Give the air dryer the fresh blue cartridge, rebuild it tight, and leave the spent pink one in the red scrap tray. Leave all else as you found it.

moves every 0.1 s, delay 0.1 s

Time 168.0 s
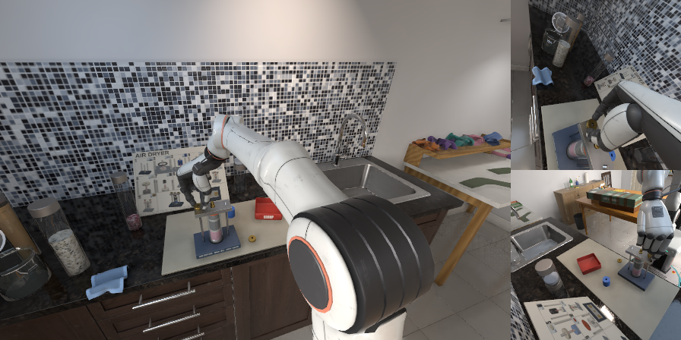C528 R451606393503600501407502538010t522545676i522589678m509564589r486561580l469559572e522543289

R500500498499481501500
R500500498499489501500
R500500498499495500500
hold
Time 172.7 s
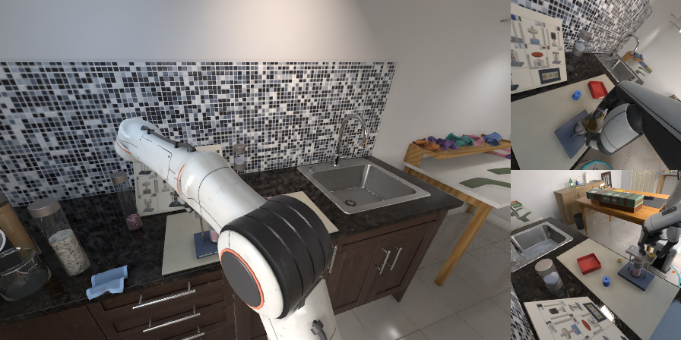C527 R452601393498600499577502563021t522536677i522597678m509562605r486557594l470555585e503544294

R501500499499510499500
R502500499499504499500
hold
hold
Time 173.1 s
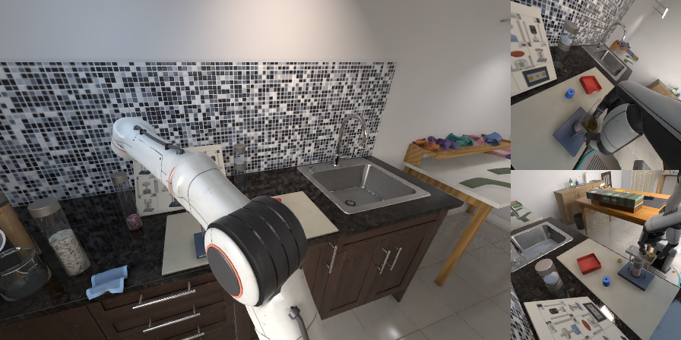C527 R452601393499600499583502556021t522536677i522597678m509562605r486557594l470555585e500546296

Rt500502500i500497500
Rt500505500i500494500
Ri500494500
Rt500505500i500493500
Rt499504500i500493500
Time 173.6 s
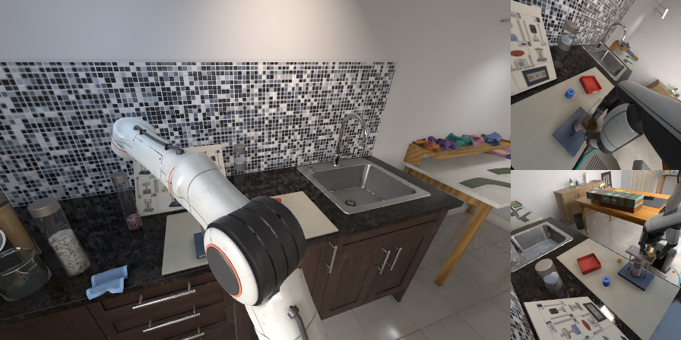C527 R452601393499600498583502556014t522541677i522592679m509562605r486557594l470555585e500546297

Rt500504500i500498499
Rt500502499i501495498
R501499499t501508497i502488496m500500497r500500497l500501498
Rt501514496i502482495m500499495r500500496l501500496
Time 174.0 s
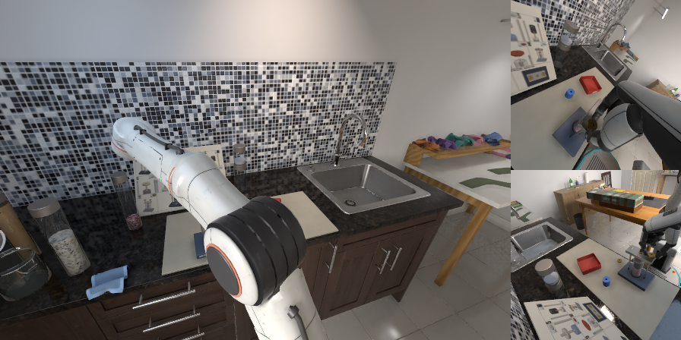C528 R452606394499600498583502556012t522543677i522590678m509562606r486557594l470555585e500552297

Rt501517495i502480494r500500496l501501496
Rm500500495r500500496l501501496
R501498499500497500500m500500495r500500496l501501496
R501498499500492500500r500500496
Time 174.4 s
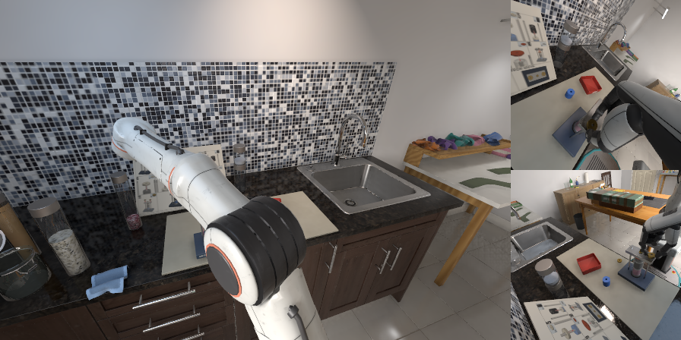C528 R452606394499600498583502556010t521544676i522588678m509562600r486557589l470556580e500551297

R501498498500484500500t502516496m500500496r500501496l500501497
R501498498500476501500m500500496r500501496l500500497
R502498499500469501500
R501498499500464501500m500500496r499501496l500501497
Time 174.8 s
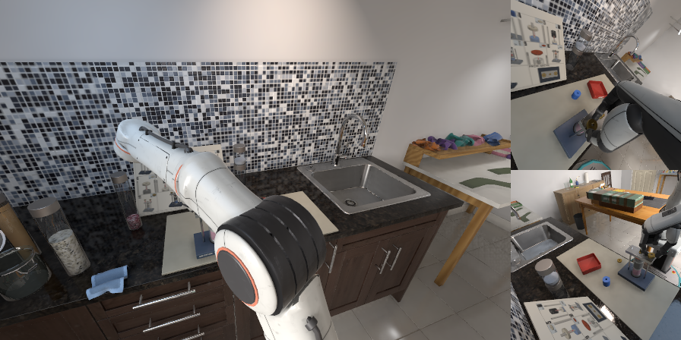C528 R452606394500600497563502578010t523544676i522588678m509562594r486558584l470557576e508546289

R501498498501462501500
R501498498501461502500m500501497r499502498
R501498498501462502500t500516495m500502498r500502499l500501499
R501498499501463502500
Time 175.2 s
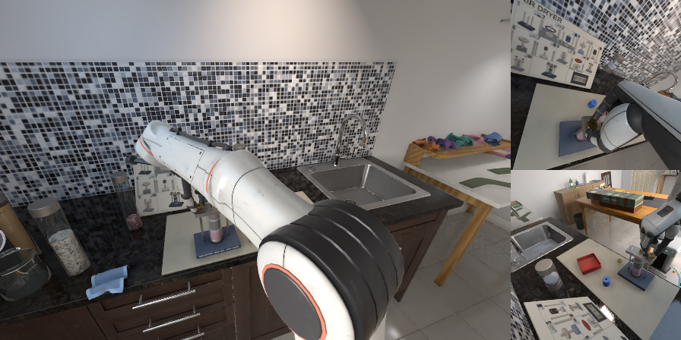C528 R452606394502600497517503598010t523544676i522589678m510562591r486559581l469558573e517542282

R501498499501466502500m500501499r500502499l500501499
R501498499501470502500
R501498498500472502500
R501498499500472502500
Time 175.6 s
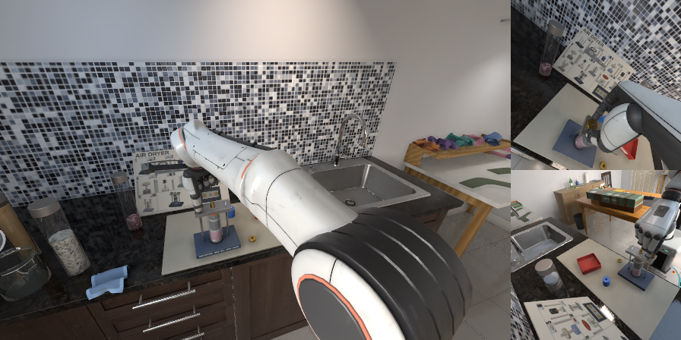C528 R452606394504600499460503592011t522544676i522589678m510564589r486561580l469559572e524541278

R501498499500472502500
R501498498500472502500
R501499499500472501500
R501499499499471501500
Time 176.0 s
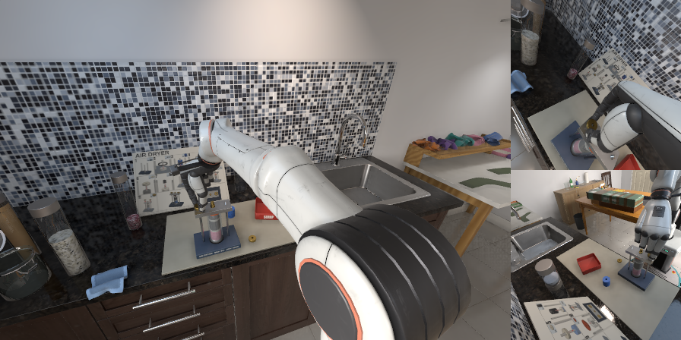C528 R451606394503600500429502571011t522544676i522588678m510564589r486561580l469559572e524541280

R501498499499471501500
R501498499499471501500
R501499499499476501500
R502499499498484501500
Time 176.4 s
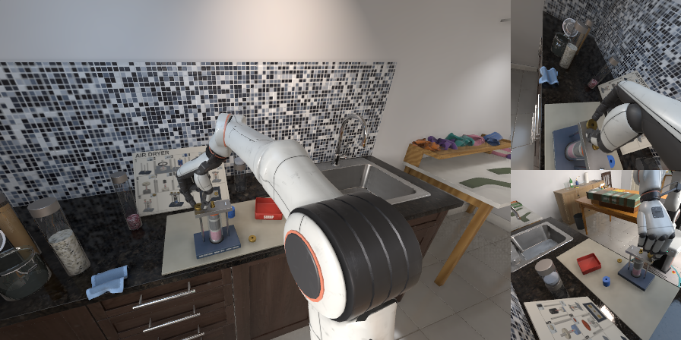C528 R451606393503600502404502529011t522544676i522588678m510564589r486561580l469559572e521544292

R502499498498492500500
R501499499499497500500
hold
hold
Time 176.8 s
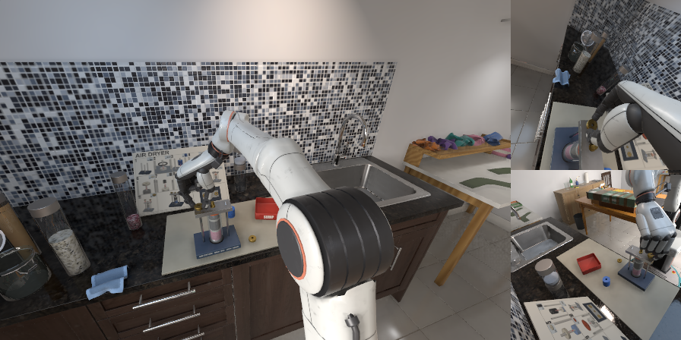C528 R451606393502600501402502518011t522544676i522588678m510564589r486561580l469559572e520545295

Rt500511497i502487496
Rt500503499i501496499
Rt500499500i500501500
Rt500499500i500501500
Rt500498500i500502500
Rt500498500i500502500
Rt500495500i500506500m500500503r500499502l500499502
Rm500497506l501498505
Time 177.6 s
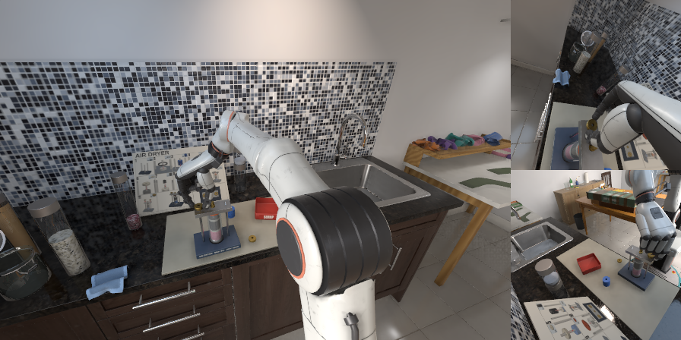C528 R451606393502600501402502518016t522541676i522592678m510564589r486561580l469559572e520545295

Rm499498510r500497509l502496506
Rt499499501m499499506r500498506l501498507
R501499499500501500500m500500504
R501499499500505500500m500500503r500500503l500500504
